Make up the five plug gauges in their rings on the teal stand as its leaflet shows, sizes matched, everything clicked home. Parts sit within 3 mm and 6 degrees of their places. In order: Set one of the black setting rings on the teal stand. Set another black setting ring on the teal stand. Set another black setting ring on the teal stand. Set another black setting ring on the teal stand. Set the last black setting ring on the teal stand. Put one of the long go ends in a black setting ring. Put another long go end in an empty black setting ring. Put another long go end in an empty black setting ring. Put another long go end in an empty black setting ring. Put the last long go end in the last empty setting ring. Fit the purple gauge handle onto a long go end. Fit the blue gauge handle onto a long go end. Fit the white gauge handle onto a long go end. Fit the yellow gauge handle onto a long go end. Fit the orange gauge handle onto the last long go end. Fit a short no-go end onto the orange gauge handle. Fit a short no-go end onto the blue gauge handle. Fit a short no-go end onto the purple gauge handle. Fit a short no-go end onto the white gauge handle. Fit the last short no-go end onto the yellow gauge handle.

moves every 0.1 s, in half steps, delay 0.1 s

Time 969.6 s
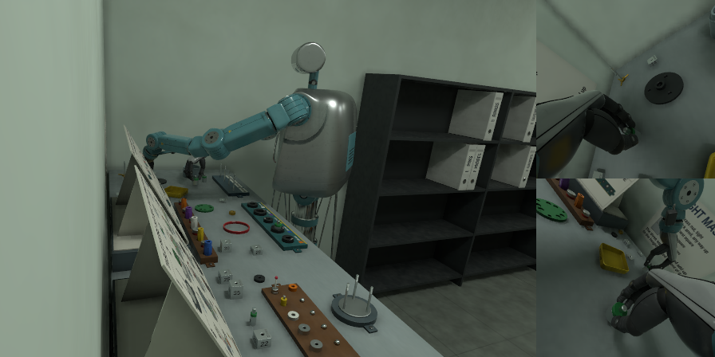C515 R427617655500600500422500437022t515527624i525564626m506564625e506561709 L378617626500600500581500441010t515467624i524443625m507442625e460562579

R520420514500494500500t502514496i498491497 L526420501500508500500t501486496i499507498m499507497
R526428519499492498500t502516496m500494498 L536424501500510500500t502485495i499508497
R533438524499492498500t502518495i498490497m500493497e511476549 L548436501500510500500t502484495i498509497m499508496
R541448529500494500500e517480555 L557446501499510498500
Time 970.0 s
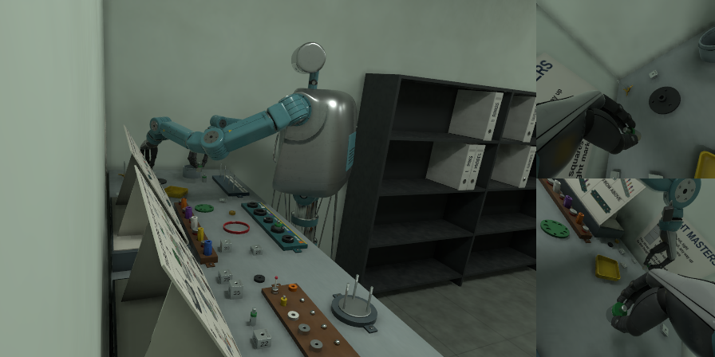C515 R431601658500600500424500435022t515527624i524564626m506564625e506556718 L383600626499600500577501437010t515467624i524443626m506442625e460561570

R552458536500494500500 L568456501501510497500
R560466541499492498500 L578464502501512497500e516504450
R566474547499492498500 L590474501499514498500
R572482550499492498500 L599484501499514498500
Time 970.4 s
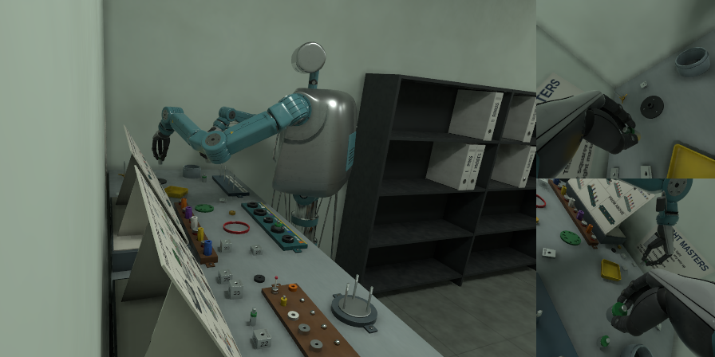C515 R442592666499600500428500431022t515527624i524564626m507564625e512553730 L397590627499600500572501431009t515467624i524443626m505442625e463562561

R581492556499492498500 L607492503501514497500
R586496560499490498500 L610498503501514497500
R581500556501492497500 L604500505501512497500
R571500548502494499500 L591502503501508497500
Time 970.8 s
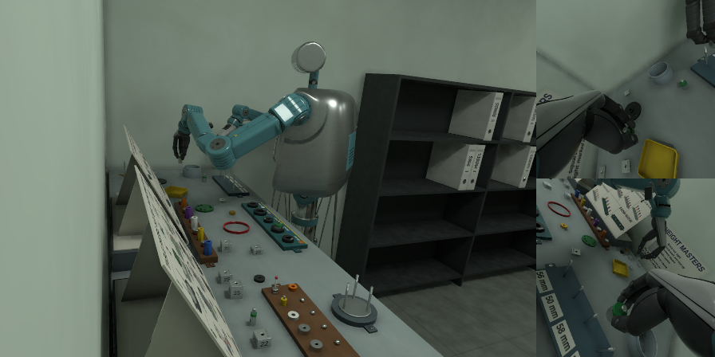C515 R459589677499600500432499427022t515527624i524564626m507564625e525554745 L419588627499600500565500424009t515467624i524443626m505442625e469565550

R552502536 L567502502
R532502522 L542500500500502500500
R513500511 L521500499
L507502500
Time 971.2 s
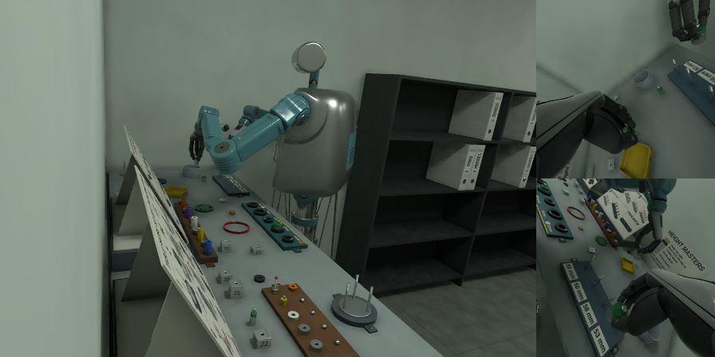C515 R471589685499600500434500425022t515527624i524564626m507564625e537553753 L434588628499600500562501422009t515467624i524443626m505442625e473566545

L500502500501500497500
hold
hold
B499501501
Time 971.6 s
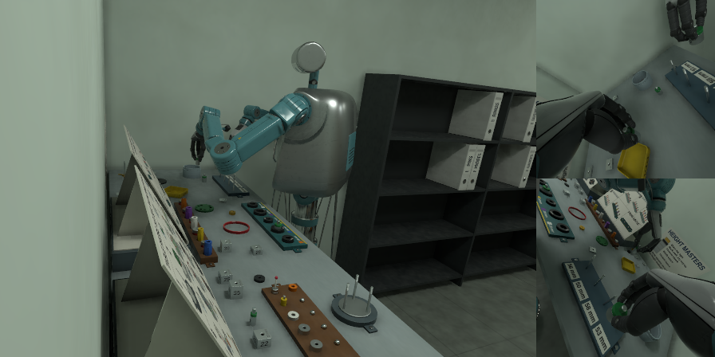C515 R471589686500600500434500425022t515527624i524564626m507564625e537553753 L435588628500600500562500421009t515467624i524443626m505442625e473566545

Lt501485495 B497505505
B492512513
B485520522
B478528530
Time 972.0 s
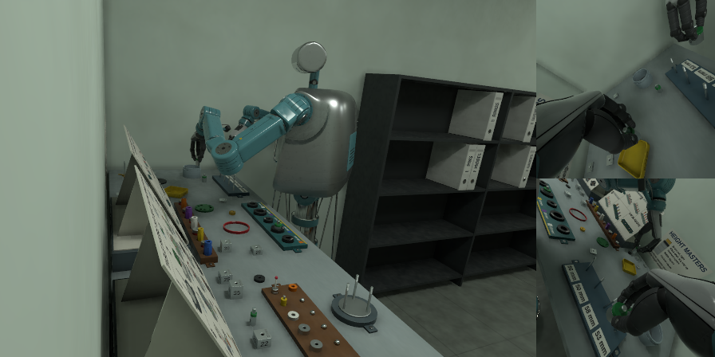C515 R470589682500600500435500424022t515527624i524564626m507564625e535553750 L436588623500600500563500422009t515467624i524443626m505442625e475566541

L502498496 B473536538
B469542545
B465546550
B462549553
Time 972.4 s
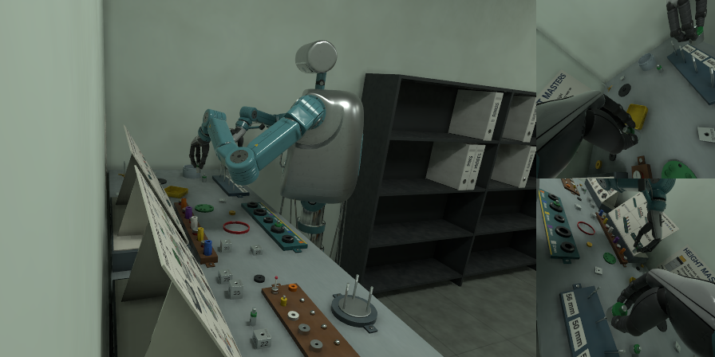C515 R471589653500600500444500417022t515527624i524564626m507564625e527553729 L443588591500600500572500430009t515467624i524443626m505442625e492566514

B460551555
B459551556
B460550556
B462549554
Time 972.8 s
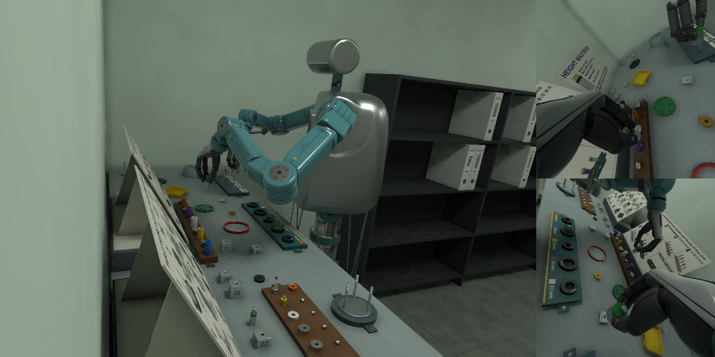C515 R478589611500600500459500409022t515527624i524564626m507564625e520553695 L461588545500600500582500443009t515467624i524443626m505442625e522566477

B465546550
B469541545
B473535539
B478529532
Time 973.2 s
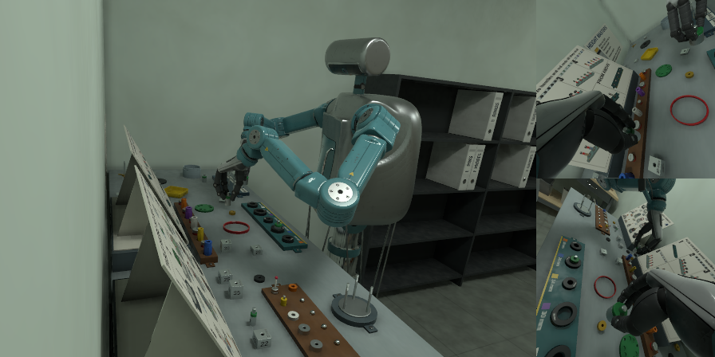C515 R490589573500600500474500403022t515527624i524564626m507564625e519553663 L483588505500600501590500457009t515467624i524443626m505442625e554566449

B484522523
B490513514
B496505506
hold
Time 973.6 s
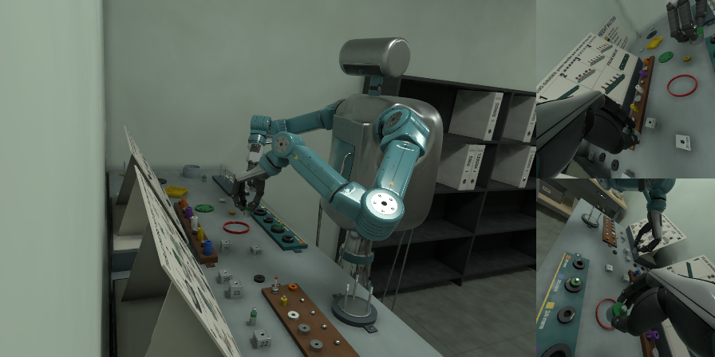C515 R498589556499600501481500402022t515527624i524564626m507564625e520553648 L497588488500600501593500464009t515467624i524443626m505442625e572566437

hold
Lt500485495m501507497
hold
hold
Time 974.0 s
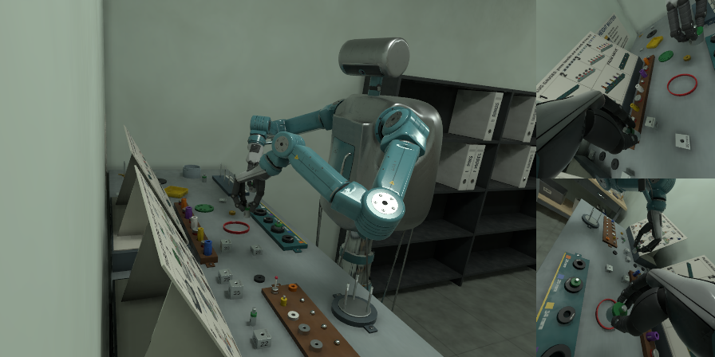C515 R498589556500600500482500402022t515527624i524564626m507564625e520553648 L497588488500600500593500464009t515467624i524443626m506442625e572566437

hold
R506498513
R513498529
R521500546500498500500
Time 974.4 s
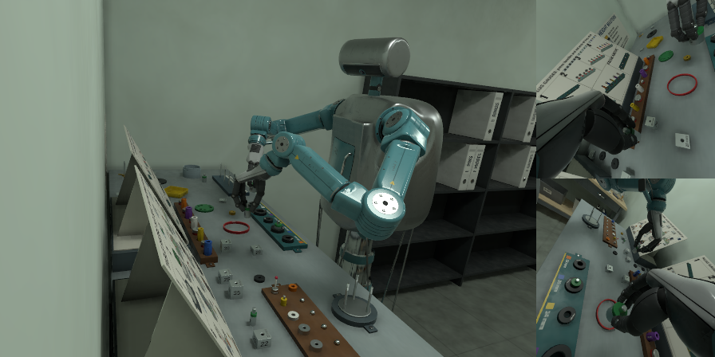C515 R498589557500600500482500402022t515527624i524564626m507564625e521553649 L497588488500600500593500464009t514467624i524444626m507441625e572566437

R525502557500496500500
R525512557500494500500
R522524552499494498500
R518542541501496497500 Lt503485495m499508496
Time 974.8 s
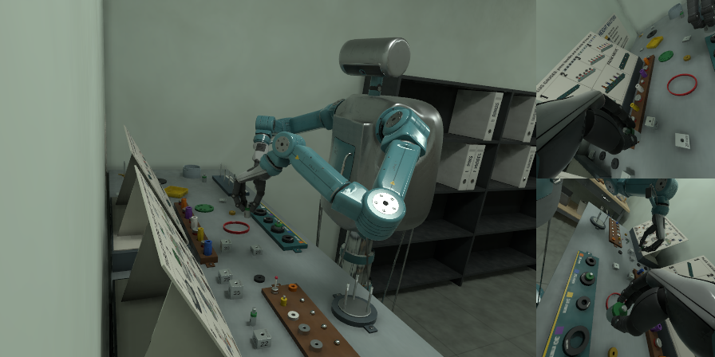C515 R503590568499600500484500401022t515527624i524564626m507564625e528551660 L497588488500600500593500464009t513467624i524444626m507441625e572566437

R513558529502496499500
R508566516500496500500
R503562510500496500500
R501546506
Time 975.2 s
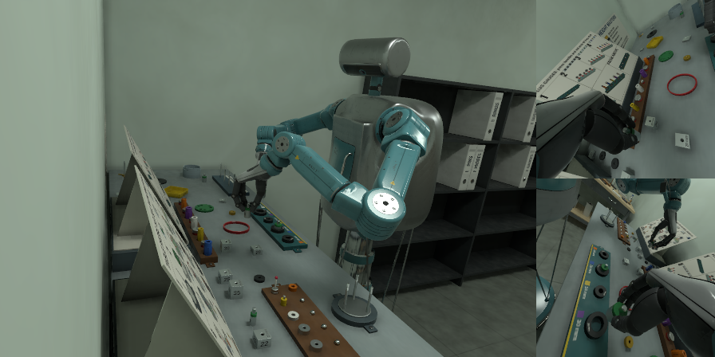C515 R506602575500600500488500401022t515527624i524564626m507564625e534553665 L497588488500600500593500464009t514467624i524444626m506442625e572566437

R501528502
R500514500
R500504500
hold
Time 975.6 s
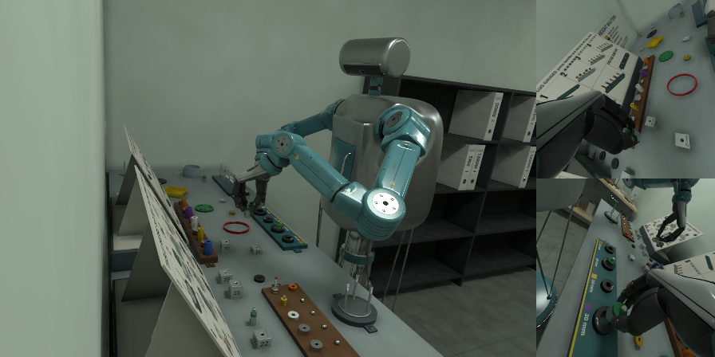C515 R506609576500600500489500401022t515527624i524564626m507564625e536555665 L497588488500600500593500464009t514467624i524444626m506442625e572566437

hold
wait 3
R501510502
R501522502
R501526502
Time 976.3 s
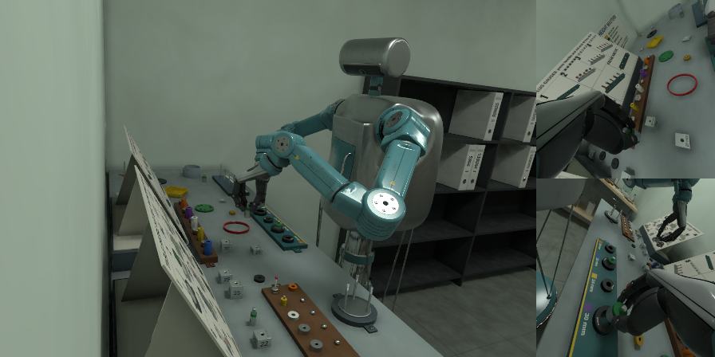C515 R506610576500600500489500401022t515527624i524564626m507564625e536556665 L497588488500600500593500464009t514467624i524444626m506442625e572566437

R500522500
R500516500
R500512500
hold
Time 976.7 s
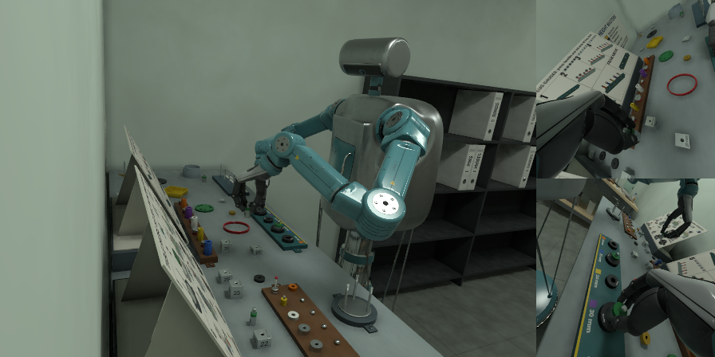C515 R506615576500600500489500401022t515527624i524564626m507564625e537558664 L497588488500600500593500464009t514467624i524444626m506442625e572566437

hold
hold
hold
hold
R500506500
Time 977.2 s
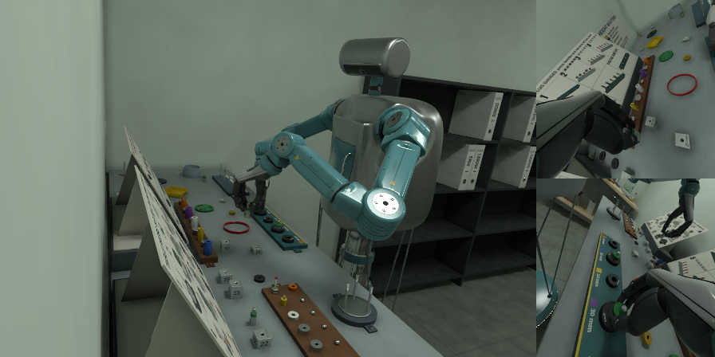C515 R506616576500600500489500401022t515527624i524564626m507564625e537558664 L497588488500600500593500464009t514467624i524444626m506442625e572566437

R500512500 Lt504485495
R500512500
R500510500
R500508500
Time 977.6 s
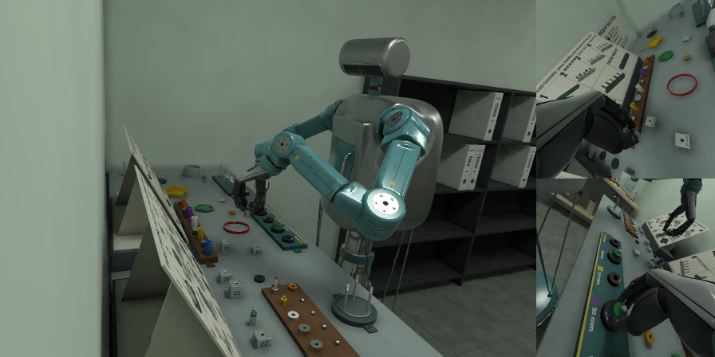C515 R506618576500600500489500401022t515527624i524564626m507564625e537559664 L497588488500600500593500464009t516467624i524443626m506442625e572566437

hold
R503504501
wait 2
Rt503517495i499490497m499494498
Lt501485495
hold
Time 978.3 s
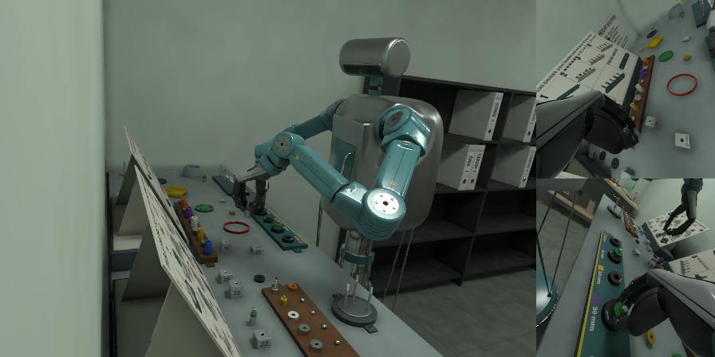C515 R506619576500600500489500401022t515527624i524564626m506564625e537559664 L497588488500600500593500464009t516467624i524443626m506442625e572566437

hold
Rt502509498i499495499m500497499 L508500514500502500500
R502502499t500499500i499500500m501500500 L516500530500506500500
R503500501i500501500m500501500 L525500548500516500500
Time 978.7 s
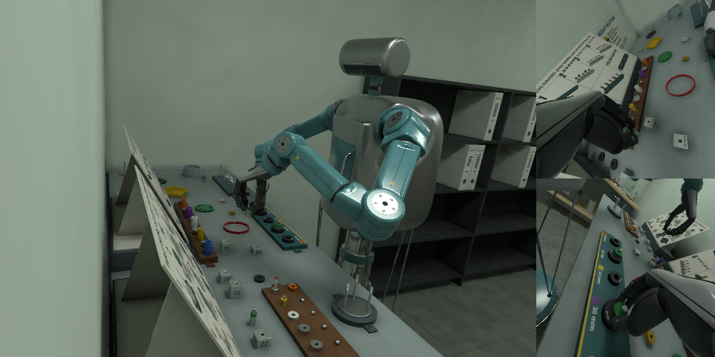C515 R506619576500600500489500401023t515526624i524564626m506564625e537559664 L498588490500600500593500463009t515467624i524443626m506442625e572567437

R501496502t500499500i500502500m500502500 L533498562500526500500
R501482502t500499500i500502500m500502500 L538498570500532500500
R500462500t500498500i500503500m500502500 L539500572500534500500
R500438507500502500500t500492500i500509500m500508500 L539500572500534500500
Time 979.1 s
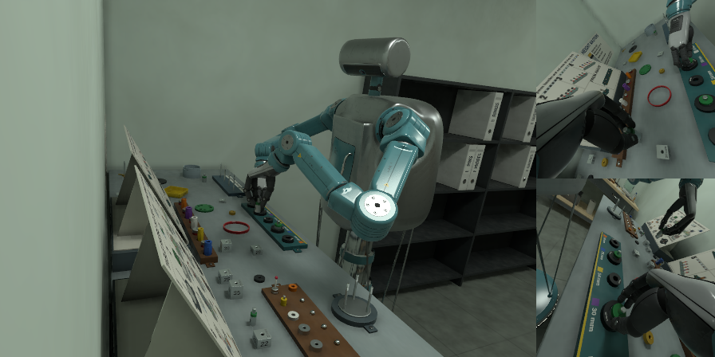C515 R507616576500600500489500401027t515525624i524567626m506567625e537558664 L505588503500600500584500446009t515467624i524443626m506442625e569569440

R499422517500504500500t500492500i500511499m500510500 L538500570500532500500
R500424538500512500500i500508499 L536502567500528500500
R500432554500520500500 L532504560500524500500
R497448568499528498500 L524506544
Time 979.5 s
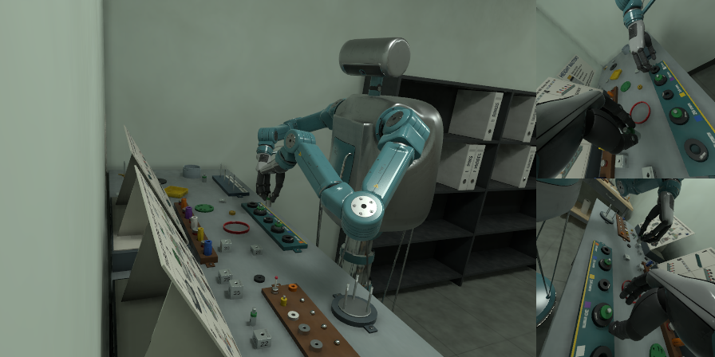C515 R506599583499600500480500402045t515517624i524577625m506577625e540548672 L514588520500600500568500427009t515467624i524443626m506442625e564572447

R496462578499534498500 L515506528502504499500
R494476583500538500500
R492484587500538500500 L502502503
R488494587502538499500
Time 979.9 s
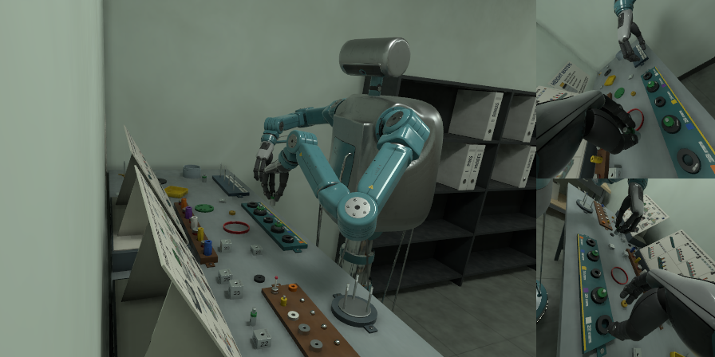C515 R505593598500600499458499409046t515516624i524578625m506577625e550538680 L516589523500600500567500426009t515467624i524443626m506442625e563573449

R486498588502538499500
R483500588500538500500
R480500587500538500500
R476500587500538500500
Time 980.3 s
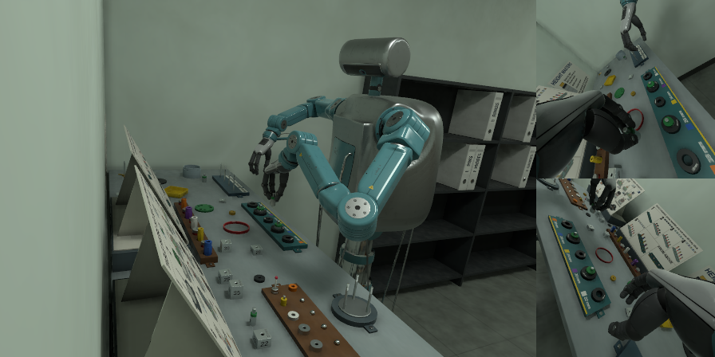C515 R502592617500600500434500425046t515516624i524578625m506577625e563525686 L516589523500600500567500426009t515467624i524443626m506442625e563573449

R473500587500536500500
R470500586500536500500e527478502
R469500584500538500500
R467500584503538501500
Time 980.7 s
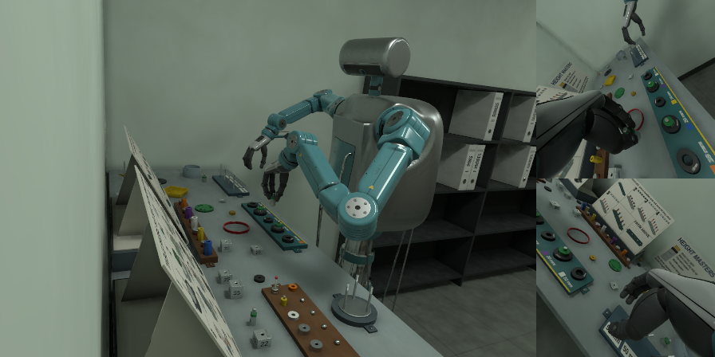C515 R496592636500600499416500446046t515516624i524578625m506577625e571517687 L516589523500600500567500426009t515467624i524443626m506442625e563573449

R464502583502538499500
R460500581500538500500
R457500580501538502500
R456500578503538501500
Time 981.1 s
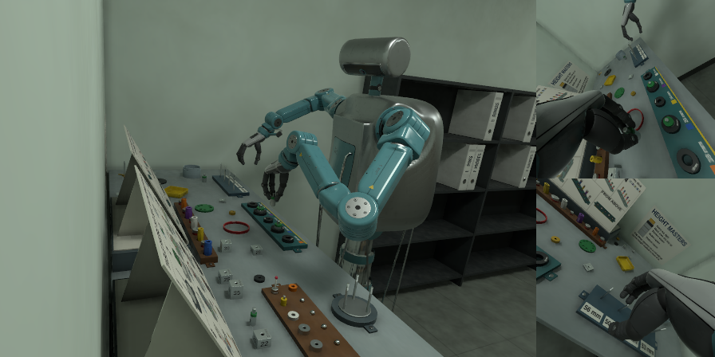C515 R488592654500600499404500472046t515516624i524578625m506577625e572515687 L516589523500600500567500426009t515467624i524443626m506442625e563573449

R453500577502538499500
R446500577500536500500
R443502579501534502500
R444504574501526502500
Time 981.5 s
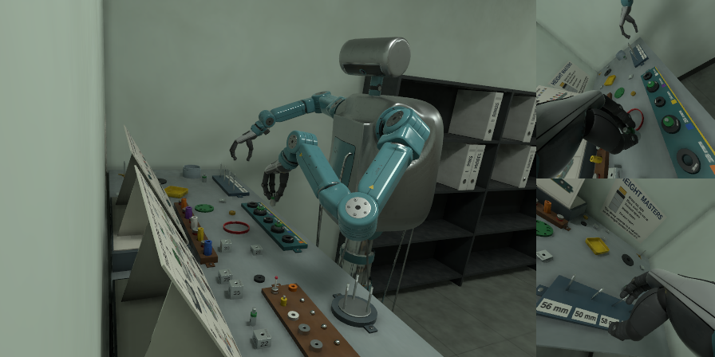C515 R477592670500600499400500499046t515516624i524578625m506577625e569519687 L516589523500600500567500426009t515467624i524443626m506442625e563573449

R448504564501516502500
R461506547501508502500
R474506530
R488504514 Lt500485495m499507497
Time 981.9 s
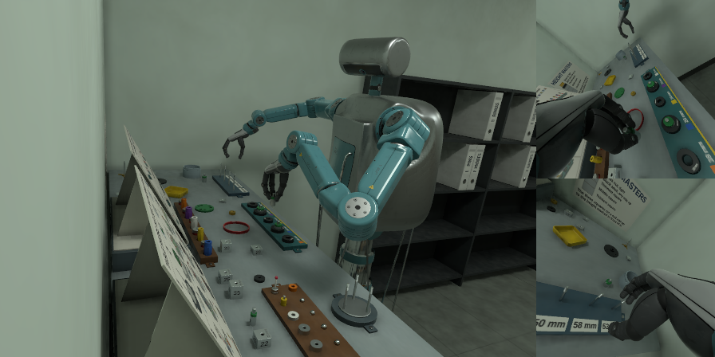C515 R468594683500600499401500510046t515516624i524578625m506577625e562525686 L516589523500600500567500426009t515467624i524443626m506442625e563573449

R497502502502500499500
R500500500
hold
R500500500
B500499501
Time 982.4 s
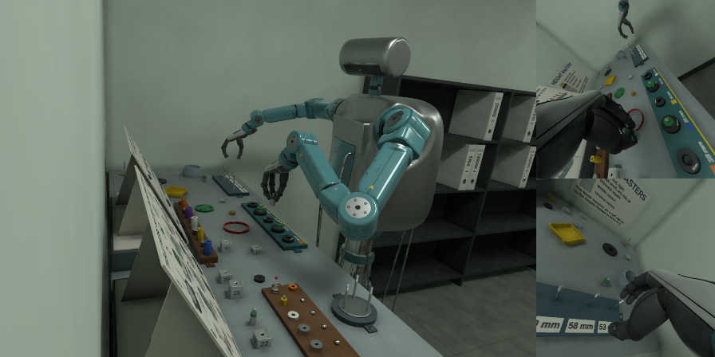C515 R467594684500600500401500510046t515516624i524578625m506577625e561527685 L516589523500600500567500426009t514466624i524444626m505442625e563573449

B498496510
B495491527
B492485545
B490480555
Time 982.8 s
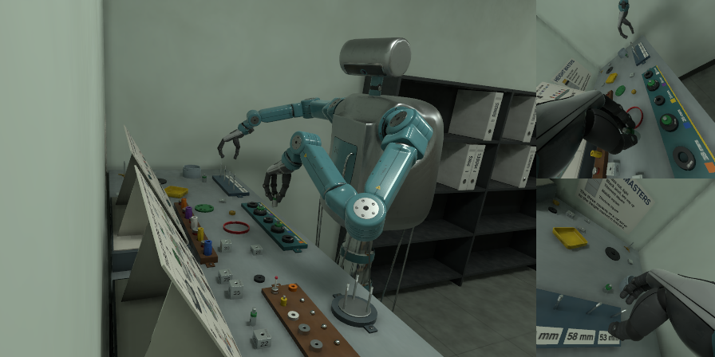C515 R461594679500600500400500505046t515516624i524578625m506577625e556527686 L519589521500600500571500430009t514466624i524444626m505442625e568573449

B489479558
B490481553
B493485542
B496492524
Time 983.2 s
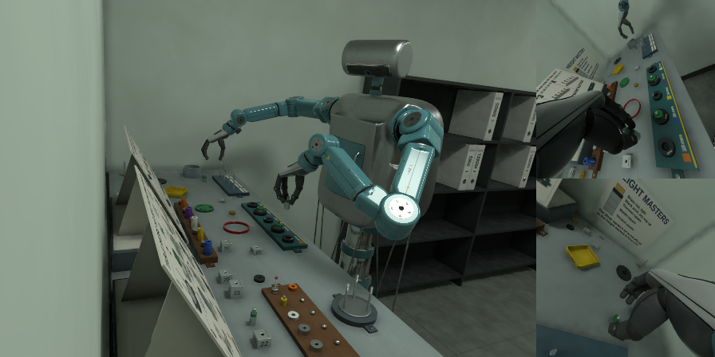C515 R445594663500600500401500488046t515516624i524578625m506577625e537527686 L528589518500600500582500443009t514466624i524444626m505442625e589573455

hold
hold
hold
hold
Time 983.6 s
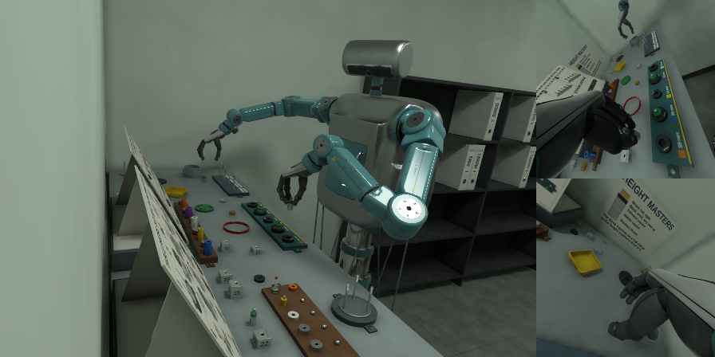C515 R442594660500600500401500485046t515516624i524578625m506577625e533527685 L530589517500600500583500445009t514466624i524444626m505442625e594573457

hold
R484500500 L504508507500504500500
R464500503 L507518512500510500500
R442500509 L505538511500520500500
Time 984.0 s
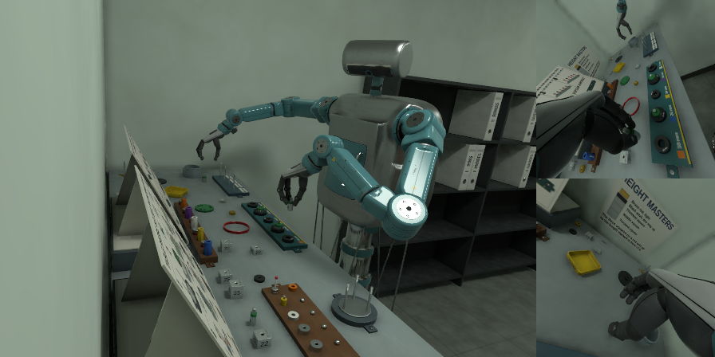C515 R440594661500600500401500485046t515516624i524578625m506577625e532528685 L530591518500600500582500443009t514466624i524444626m505442625e594574457

R434500519 L502556508500530500500
R450502533 L502566503500536500500
R475508548 L501566502500534500500
R504520561 L500552500500522500500
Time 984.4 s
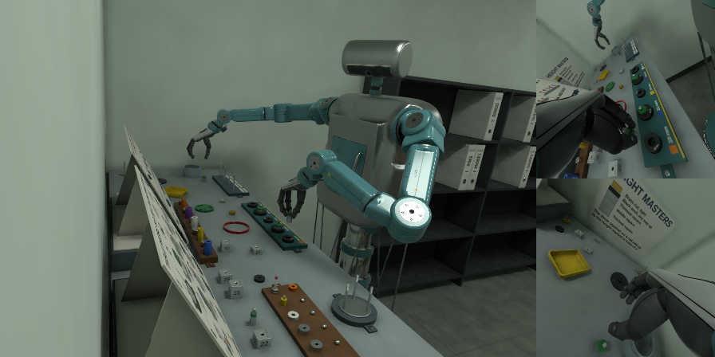C515 R429594666501600500401501485046t515516624i524578625m506577625e523535678 L530603519500600500567500426009t514466624i524444626m505442625e598575457

R525536564 L501534502
R529548552 L500516500500502500500
R524554532 L502506499
R513546513
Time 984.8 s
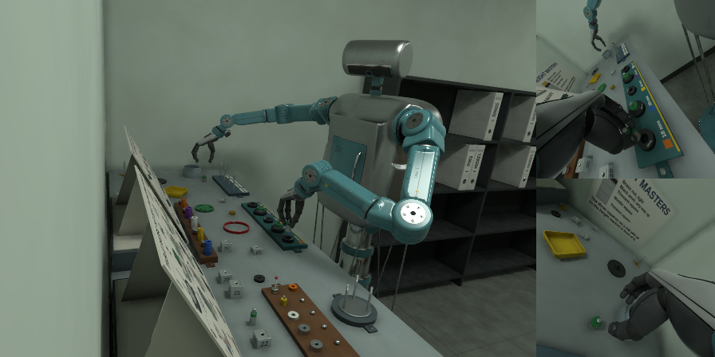C515 R433603678500600500401500485046t515516624i524578625m506577625e525536679 L531609520500600500562500422009t514466624i524444626m505442625e599576457

R505532504
hold
R500504500
hold
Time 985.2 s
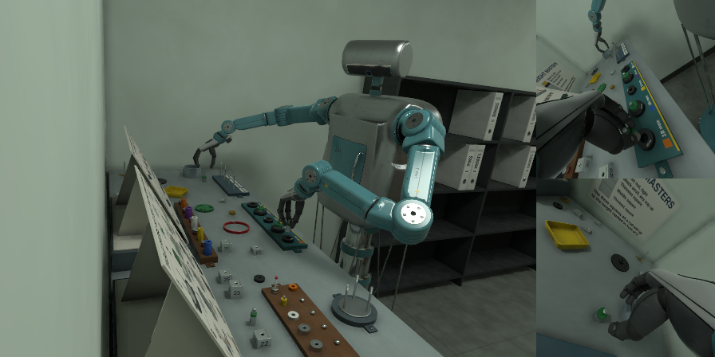C515 R434608679500600500401500485046t515516624i524578625m506577625e526538679 L531609519500600500562500422009t514466624i524444626m505442625e600576457

R500500500 Lt502486495i499509496
hold
hold
Li498506497
hold
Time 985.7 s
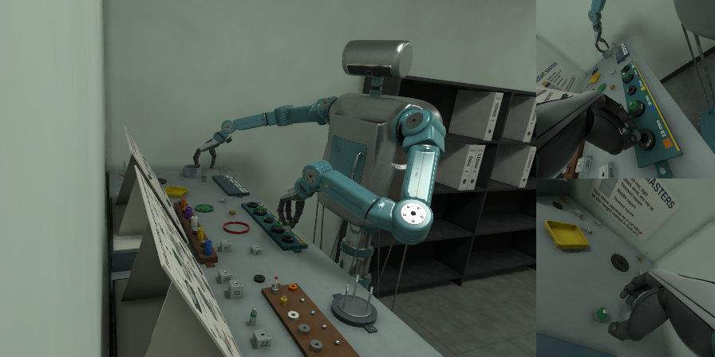C515 R434608679500600500401500485046t515516624i524578625m506577625e526538679 L531609519500600500562500422008t514466624i525446625m505442625e600576457

hold
R502516492t500506500i500496500m500495500 L502512503
R502536485 L505524504
R502552485t500506500i500496500m500495500 L505526504
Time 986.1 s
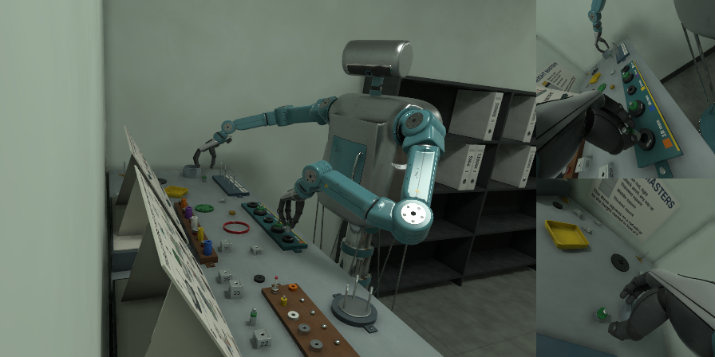C515 R434609678500600500401500485044t515518624i524577625m506576625e526539679 L531610520500600500562500422008t514466624i524445624m505442625e600577458

R499554491t500504500i500496500m501495500 L504522502
R500540496t500504500i500496500m501495500 L501518502
R501522497t500504500i500496500m500495500 L500512500
R500508500t500504500i500496500m500495500 L500506500
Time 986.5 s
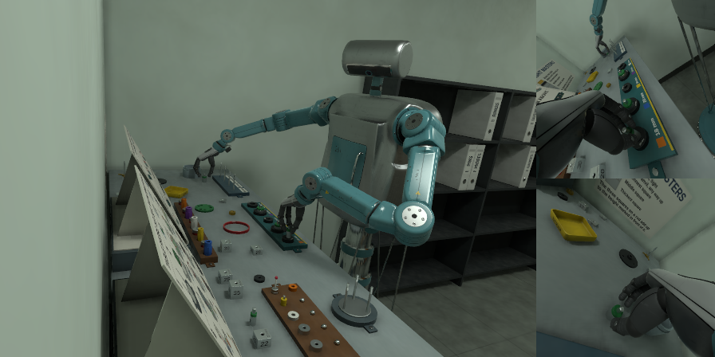C515 R435620676500600500401500485031t515524624i524571625m507569625e524544676 L532615520500600500562500422008t514466624i524445624m505442625e602578458

Rt500504500i500496500m500495500
Rt500504500i500496500m500495500
Rt500505500i500496500m500495500
Ri500496500m500495500
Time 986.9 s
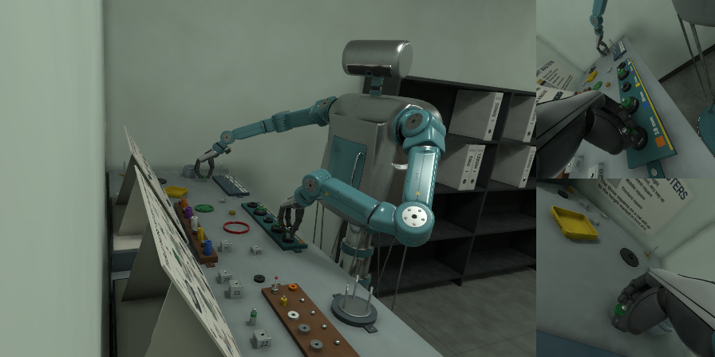C515 R435621676500600500401500485021t515529625i524566625m507563625e524545675 L531616520500600500562500422008t514466624i524445624m505442625e602578459

R500500500t500500499i500496500m500498500
Ri500496500m500500499
Rt500503499i499500500m500498499 L500506500
Rt501510498i499499499m500496498 L500512500
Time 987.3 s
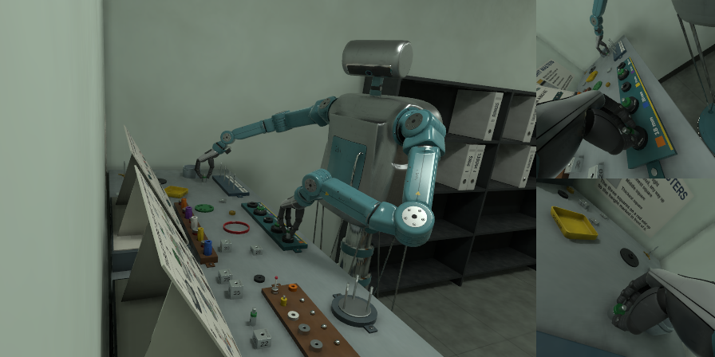C515 R434621676500600500401500485017t515529624i524562625m507560625e524545675 L532616520500600500562500422008t514466624i524445624m505442625e602578459

Rt501515497i499496499m499494498 L501514502
Rt501513497m499494498 L500510500
Ri499494498m499493498 L500508500
L500506500
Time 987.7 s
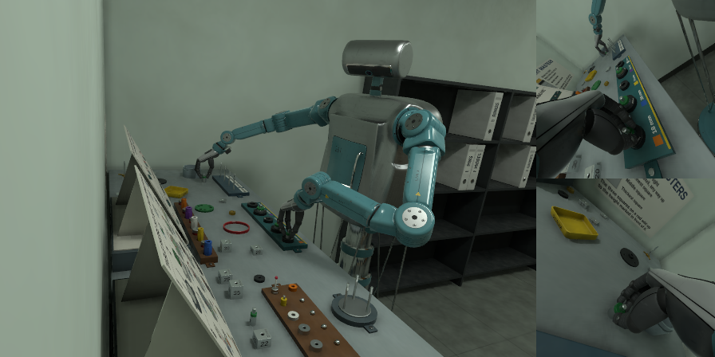C515 R435621676500600500401500485014t516533624i524563626m506559625e524545675 L531618520500600500562500422008t514466624i524445624m505442625e602579459

hold
Rt500512496i499494498 Lt503486496
hold
Rt500513496i499493498
